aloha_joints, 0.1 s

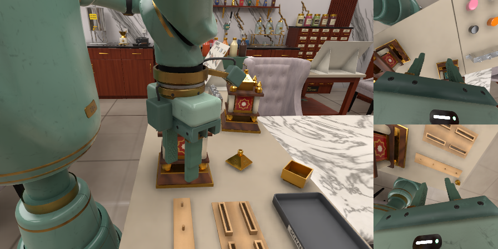R joints 109 38 -128 127 -117 70 34, 337 -171 184, 0 1 -100, 55 -84 0, 45. L joints 72 73 -72 123 121 -112 51, 364 332 250, 0 0 -100, 57 82 0, 54. Torso joints 454. Base. Camera 325 -437 386, 7 89 -44, 100 -7 2
[1.265, 1.265, -1.257, 2.138, 2.111, -1.957, 0.883, 0.49, 1.896, 0.671, -2.236, 2.218, -2.037, 1.229, 0.591, 0.40, 0.454, 0.000, 0.000, 0.000]

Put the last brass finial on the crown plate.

[1.275, 1.265, -1.254, 2.141, 2.126, -1.971, 0.893, 0.49, 1.848, 0.814, -2.253, 2.256, -2.136, 1.268, 0.459, 0.40, 0.450, 0.000, 0.000, 0.000]
